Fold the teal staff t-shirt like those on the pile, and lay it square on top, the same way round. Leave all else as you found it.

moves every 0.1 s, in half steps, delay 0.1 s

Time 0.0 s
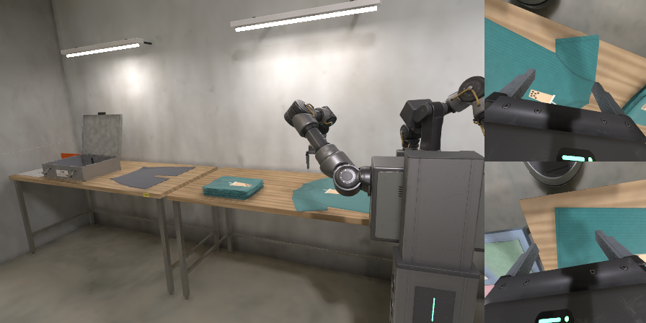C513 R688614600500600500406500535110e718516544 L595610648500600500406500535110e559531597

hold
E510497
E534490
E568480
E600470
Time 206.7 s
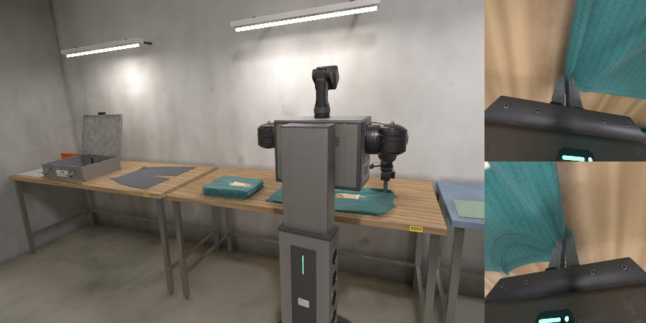C513 R698659679499600499549501587005e676567623 L567659753499600499451499413005e545564700

hold
R502500499 L500500500
hold
hold
hold
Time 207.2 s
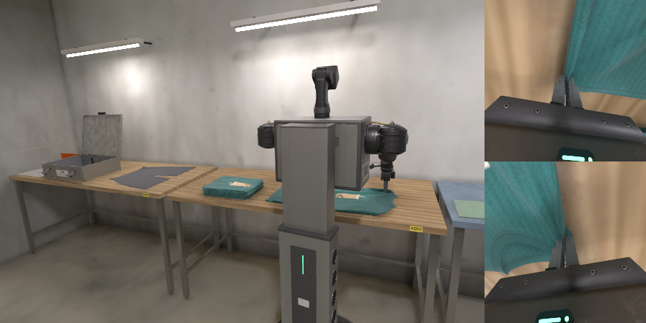C513 R699659679499600499549501587005e676567623 L568659753499600499451499413005e545564700

R500500500500500500522 L501500502500500500521
hold
L500500500
hold
hold
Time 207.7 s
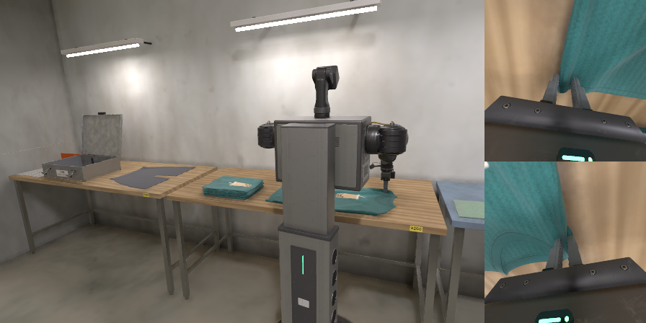C513 R699659679499600499549501587025e676568623 L568659753499600499451498413026e545564700

hold
R504498502502500499500 L501498502502500499500
R506494506505500497500 L504494507505500497500
R506486510507500496500 L507486512509500495500
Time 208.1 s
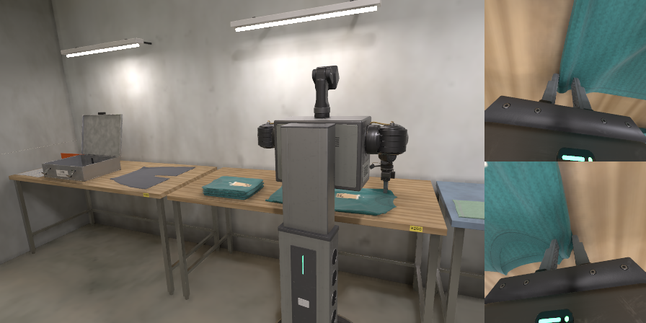C513 R699658679500600500549500587027e677567623 L568659754499600500451500413026e544564700

R505476513509500495500 L509476511509500495500
R505464509507500496503 L506466506507500496504
R503452501 L501454502
R498458497 L499456498
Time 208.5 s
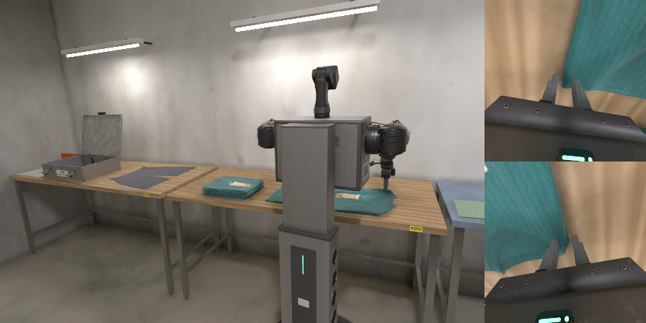C513 R700652681503600505549495587030e682560621 L569653755502600505451505413030e539558701

R499476498
R499494498500500500500
hold
hold
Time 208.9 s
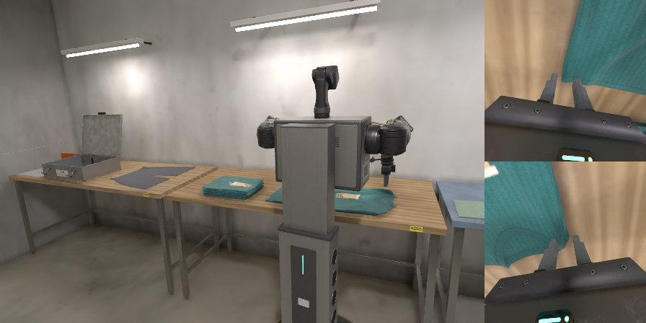C513 R700649681503600505549494587030e683557620 L569650755502600505451505413030e538556702

hold
hold
hold
R498494497 L498492497
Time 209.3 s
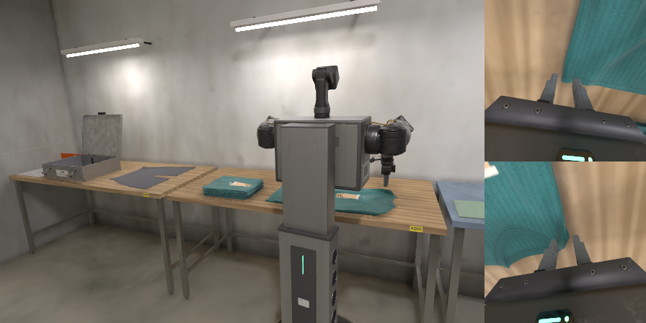C513 R700649681503600505549494587030e683557620 L569649755502600505451505413030e538556701

R496488493501500502504 L495486491499500498503
R492482486 L491480484
R488480479500500500507 L487480477500500500506
R485478470498500501500 L484478468498500501500
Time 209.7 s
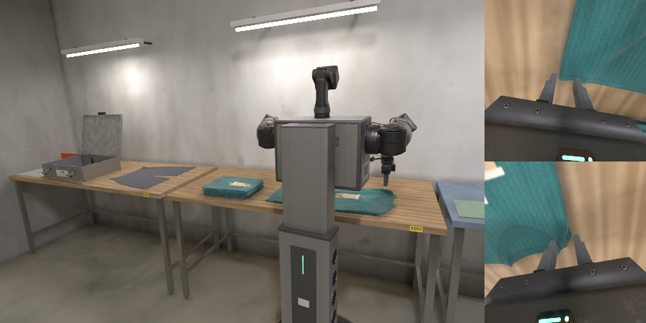C513 R698646678503600505549494587037e688553617 L567646753503600505451506413036e533552702

R480478461498500501503 L479478459498500501504
R477478451498500501500 L476478449
R469480442498500501503 L471478441498500501503
R464482433 L465482430
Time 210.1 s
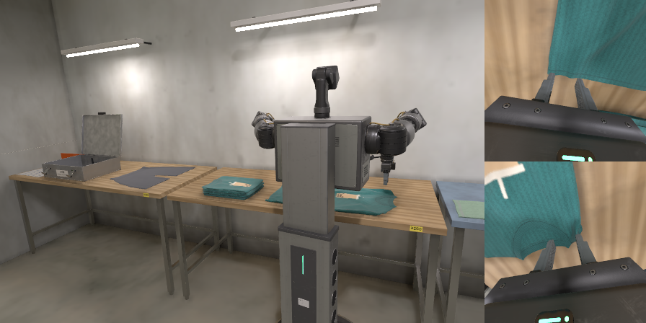C513 R694642670502600504549495587043e696547610 L563642743502600504451505413043e521547702

R462486425497500502504 L460486422496500500504
R459488420 L457490416
R458494418497498502503 L456494415497498502503
R457500416 L457498414
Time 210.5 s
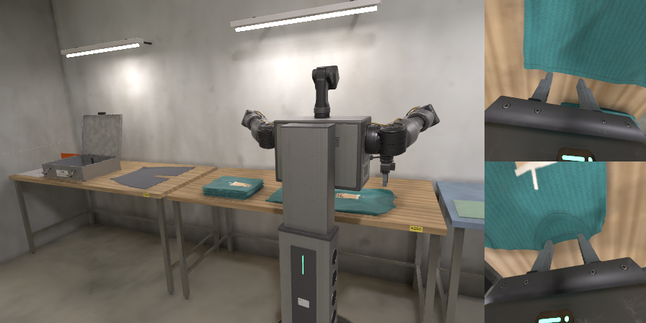C513 R686640654502600503549497587050e705543601 L555640728502600503451503413050e505544699

R458504418497500502503 L456502415498500501503
R458508423 L459508420497500499500
R460512426 L462512425
R465516435 L465518435497500502500
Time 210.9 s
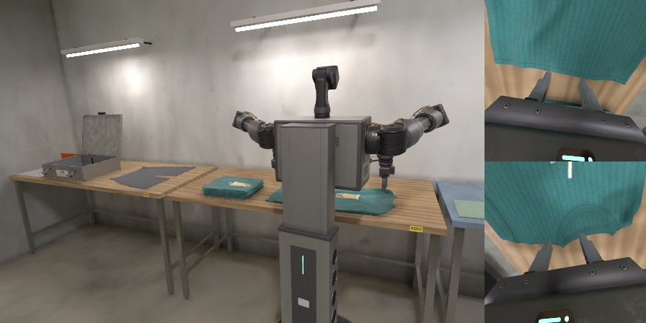C513 R678641639501600502549498587053e711544595 L547641712501600502451503413053e493546696

R470520443498500504500 L469520442497500502500
R475522452 L474522450
R478522462 L479522459
R483520471 L484520468
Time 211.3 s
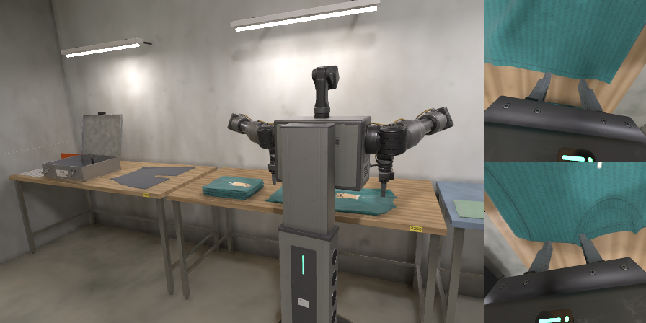C513 R673645629500600501549499587053e713547593 L542645701501600501451501413053e488548694

R487518477 L487516477498500501500
R493512488 L493510488
hold
hold
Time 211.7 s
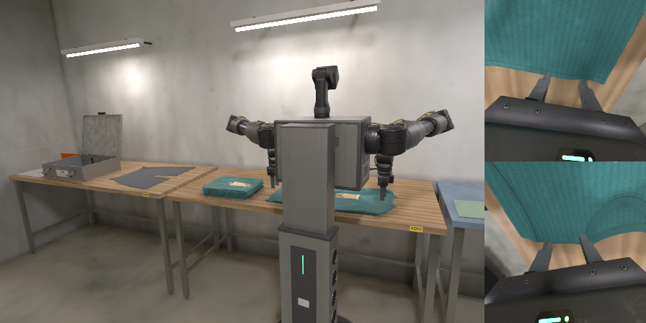C513 R671648626500600501549499587053e713549593 L540648698500600500451500413053e486550693

L500500500
R499500498
hold
L500502500
R502508499 L500510500e501498502
R501518497497498499500 L501518497
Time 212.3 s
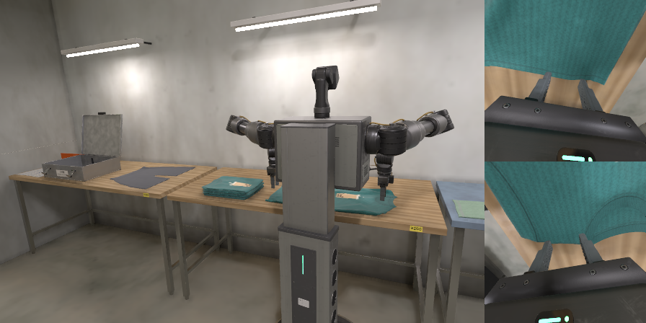C513 R671648626500600501549499587053e713550593 L540648698500600500451500413053e487550694

R500528496 L501528497
R500534496 L500534496e501534502
R500534496 L498536497500498500500
R498534497 L498534497
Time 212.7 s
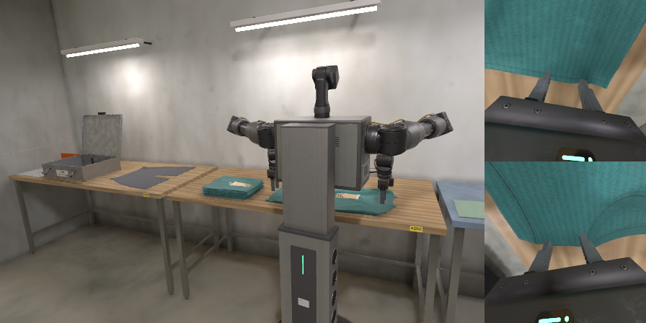C513 R671654625500600499548500588053e713554594 L540654698500600500451500413053e487555694

R499532498 L499532498
R501528497 L499528498
R501522497 L501522497
R500516500 L502516499
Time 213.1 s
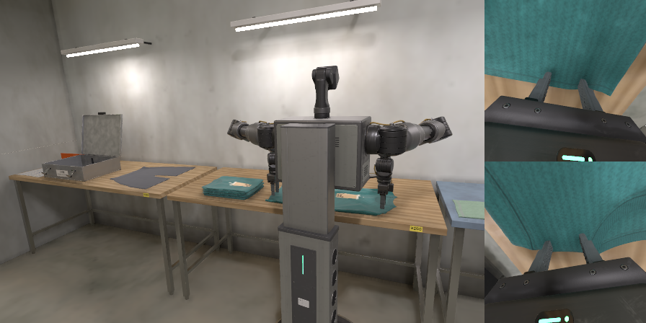C513 R671660625500600499548500588053e712559594 L540660698500600500452500412053e488558694

R500510500 L500510500
hold
hold
hold
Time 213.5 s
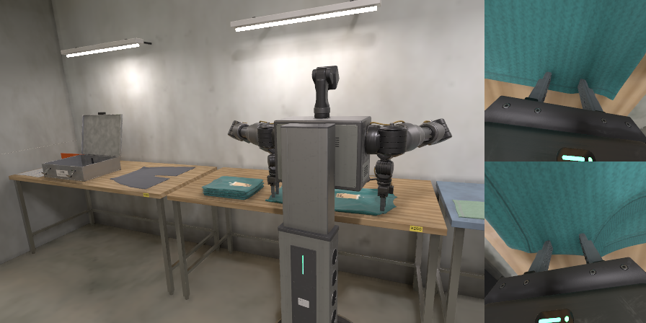C513 R671661625500600500548500588053e712560594 L540662697500600500452500412053e489559695

hold
hold
R498500501
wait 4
R499502498 L500502500
R499504498 L500504500
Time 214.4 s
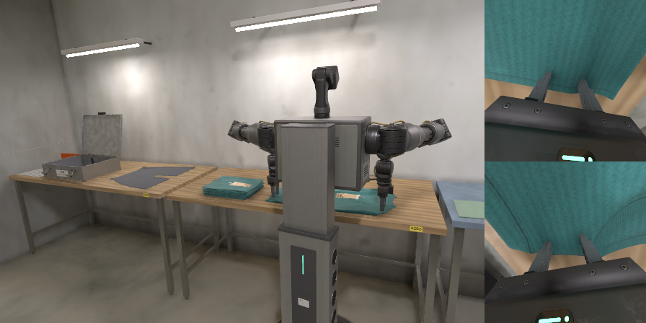C513 R671662625500600500548500588053e712560594 L540662698500600500452500412053e489559695

R500506500 L500504500
R500506500 L500504500
R500506500 L500506500
R500506500
